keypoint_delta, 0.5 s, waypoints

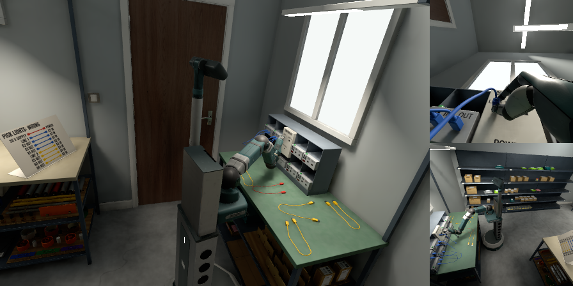R 572 648 1631, 50 -16 85, 1 -98 -19, 1, tips 16 35 124, 17 55 126, 6 45 63. Base. Camera 918, 4 41 91, 100 -10 0

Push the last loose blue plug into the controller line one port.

R511499503502495499502504500t506538480i508463477m500500500 B500500500
